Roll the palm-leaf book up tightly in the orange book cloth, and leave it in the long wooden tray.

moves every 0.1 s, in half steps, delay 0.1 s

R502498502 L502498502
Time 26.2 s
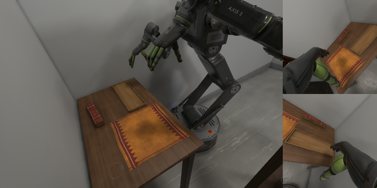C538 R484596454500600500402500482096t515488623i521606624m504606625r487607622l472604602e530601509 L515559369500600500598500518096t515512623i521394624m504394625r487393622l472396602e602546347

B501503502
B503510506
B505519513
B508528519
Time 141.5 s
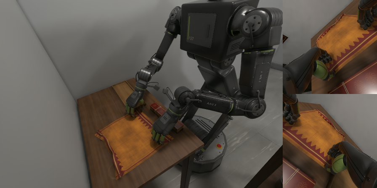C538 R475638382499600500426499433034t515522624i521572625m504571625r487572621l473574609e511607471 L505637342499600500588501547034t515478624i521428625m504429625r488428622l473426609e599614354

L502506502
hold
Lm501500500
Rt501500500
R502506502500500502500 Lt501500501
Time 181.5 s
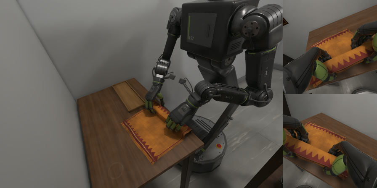C538 R504635383517595475416501445046t515511624i521571626m505572625r488572622l473588610e526614481 L521634358483595526583500555045t515489624i521429626m504429625r488428622l472430610e620616371

Ri500493499m500495500r500495500 Lt500497500i500508499m500505500r500505500l500506500
Rt501503500m500495500r500495500 Lt500497500i500508499m500505500r500505500l500506500
Ri500494500m500494500r500494500 Lm500505500r500505500l500507499
Rt501503500i500494499m500494499r500494500 Lt500496500i500507500m500506500r500506500l501507499
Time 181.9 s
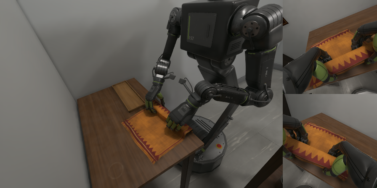C538 R504635383517595475416501445045t514508624i521567626m504568626r488568622l473590609e526614481 L521634358483595526583500555045t515493624i521433626m504433626r488434622l472435610e620616371

Ri500493499m500493499r500494499 Lt500497500i500502499m500506499r500506500l501507499
Rt501504500i500493499m500493499r500493499 Lm500506499r500506499l501502500
Rt501504501r500493499 L502500502t500495500m500506499r500507499
Ri500494499m500498499 Lt500495500m500506499r500507499
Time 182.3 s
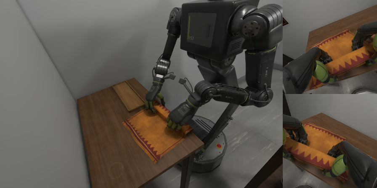C538 R504635383517595475416500445045t514504624i521563626m504564626r487564622l472590609e526614481 L521634358483595526583500555045t515498624i521437625m504438626r488438622l472439610e620616370

Rt501504500i500493499r500493499 L502500502500500498500t500494500m500502499r500502499l500501500
Rt501503500r500493499 Lt500488500i500503499m500503498r500504498
Ri500493499r500492499 Lt500483500i500505499m501504498r500505498
Rt500506501i500497499m500499500r501496499 Lt501481500i500506499m501505498r500504499l500502499
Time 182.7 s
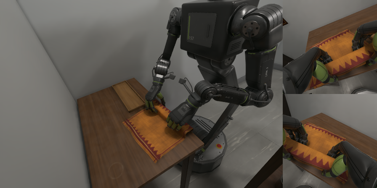C538 R504635383517595475416501445045t515501624i521561626m504562625r487560623l472590609e526614481 L521634358484595526584499555045t515498624i521437625m504438626r487439623l472439610e619616370

Rt500512500i499495498m500498499r501495498
Rt501518500i499492497m500497499r501494498
Rt501519500r500495498 Ll500501500
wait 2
R500498500 L500498502
R500496500 L500496502
R500492500 L500492500r501505498
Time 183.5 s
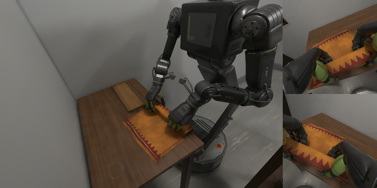C538 R504635383517595475417501445045t515501624i521560626m504561625r487560623l472590609e526614481 L521634358484595526584499555044t515497624i521438625m504438626r487439623l472439610e619616370

R500488500 L500488500
R500482502 L500482500l500502499
R498478502 L500478500r501504498
R498474500 L500474500
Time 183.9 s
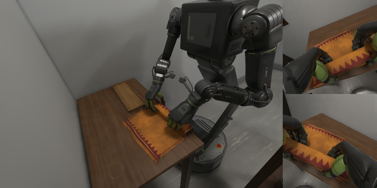C538 R504633383518595475417501445045t515501624i521560626m504561625r487560623l472590609e526614481 L521632358484595526584499555044t515497624i521438625m504438626r487439623l473439609e619616370

R498470500 L498470498l500501500
R498466500e471492490 L496466497r500503499
R496462499e458484494 L495462497498498502500
R494460499499500504500 L493460495497498504500
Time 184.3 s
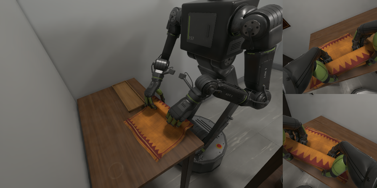C538 R503627383517595474417501445045t515501624i521560626m504561625r487560623l472590609e522613478 L520626358484595526584499555044t515497624i521438625m504438626r488439622l473439609e615617368

R493458496497500505500 L493458495497500504500
R493458496495502505500 L493458495497500505500
R491458496495502505500e480490486 L491458494495500507500
R489456494496500507500e466482487 L491458496495500507500
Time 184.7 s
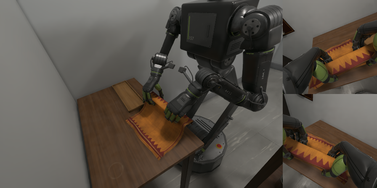C538 R501619381514595472416497445045t515501624i521561626m504561625r487560623l472590609e518611476 L518618356481595524584503555044t515497624i521438625m504438626r487439622l473438609e610617365

R487456493496500507500e459476490 L491458496495500507500
R487458493495502507500 L489458496496498507500t500481499m500506498
R489458494495502507500 L489458494497498505500i500506498
R491456494495502505500 L491456492495500505500
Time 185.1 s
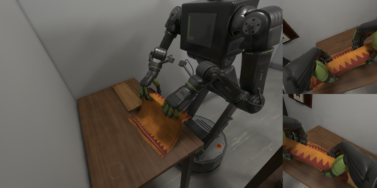C538 R498610379509595469417491446045t514501624i521560626m504561625r487560623l472590609e511607473 L515609355475595521583510555044t516497624i521438625m504438626r487439622l473438609e605616362

R491456494497500505500e477484481 L491456492495500505500
R491458496497500505500e464476489 L491458494497500505500t500480499i499507498m500507498
R488460498497502505500e461470492 L491458494497500505500
R488460498497502505500 L491458494497500505500
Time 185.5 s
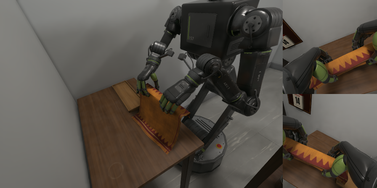C538 R496600378505594467417486446045t515501624i521561626m504561625r487560623l472590609e505603470 L513600353471594518583515554044t515497624i521438625m504438626r487439622l473438609e598615358

R488462498497502505500 L491460494497498505500i500508498
R490464498497502505500 L493464495497498504500
R492466498497500505500e484484491 L493466496497500504500
R492470498497500504500 L493468496497500504500
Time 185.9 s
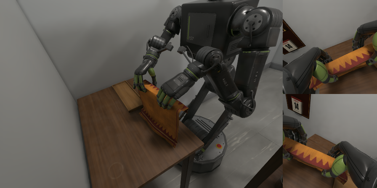C538 R493592376502594465417481447045t515501624i521560626m504561625r487560623l472590609e501599467 L510592351468593516582519553044t515497624i521438626m504438626r487439622l473438609e591613355

R494474499497502504500e480480496 L494472499497498504500
R494478499497502504500e478478500 L494478499
R496480499497500504500e480480500 L496480499500500502500
R498484500 L498484500500500502500
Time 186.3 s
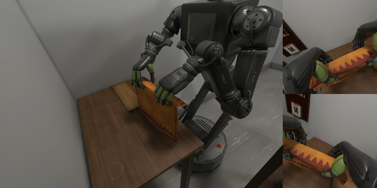C538 R491587375499593463418478447045t515501624i521560626m504561625r487560623l472590609e496594466 L508586350465593514582522553044t515497624i521438626m504438626r487439622l473438609e586611353

R500488500 L500488500
R500492500 L500492500
hold
R502496502
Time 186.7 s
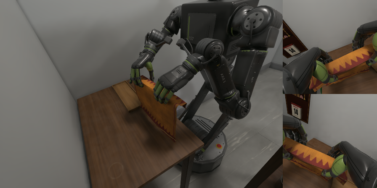C538 R491585375499593462418477447045t515501624i521561626m504561625r487560623l472590609e495592465 L508584350465593514582523553044t515497624i521438626m504438626r487439622l473438609e584610352

R502496502498502502500
hold
hold
hold
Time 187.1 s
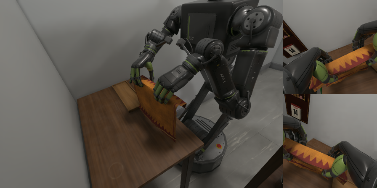C538 R491585375498592462418476448045t515501624i521560626m504561625r487560623l472590609e495593465 L508584350465593514582523553044t515497624i521438626m504438626r487439622l473438609e584610352

hold
hold
hold
L502496502
